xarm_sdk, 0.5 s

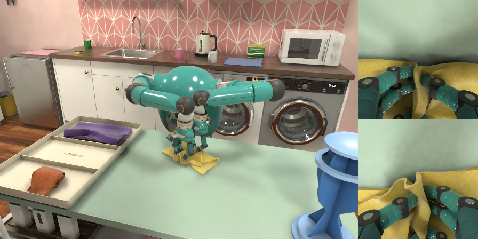R 527 118 821, -8 -4 -100, -52 -85 8, 4, tips 0 -8 142, 12 13 145, -12 13 145. L 459 156 820, 3 -5 -100, 54 84 -3, 4, tips 0 10 142, 12 -13 145, -12 -10 144. Base. Camera 1433 367 1408, -88 -26 -41, -29 96 1
right.set_servo_cartesian([527.0, 118.5, 820.9, 175.6, 2.9, -31.9])
right.set_gripper_position(29)
right.move_thumb(0.0, -8.3, 142.2)
right.move_index(11.5, 13.2, 145.0)
right.move_middle(-11.5, 13.1, 144.7)
left.set_servo_cartesian([459.2, 156.4, 820.4, -178.3, 3.0, 147.3])
left.set_gripper_position(30)
left.move_thumb(0.0, 10.1, 142.2)
left.move_index(11.5, -12.6, 144.9)
left.move_middle(-11.5, -10.1, 144.3)
base.move(0.0, 0.0, 0.0)

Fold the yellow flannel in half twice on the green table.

right.set_servo_cartesian([525.9, 115.8, 817.9, 175.5, 2.9, -32.0])
right.set_gripper_position(0)
right.move_thumb(0.0, 10.7, 132.2)
right.move_index(11.5, -3.9, 138.1)
right.move_middle(-11.5, -3.2, 137.8)
left.set_servo_cartesian([459.1, 156.7, 818.1, -178.2, 2.9, 147.5])
left.set_gripper_position(0)
left.move_thumb(0.0, -7.9, 132.9)
left.move_index(11.5, 4.0, 137.6)
left.move_middle(-11.5, 3.3, 138.3)
base.move(-0.1, -0.1, 0.0)
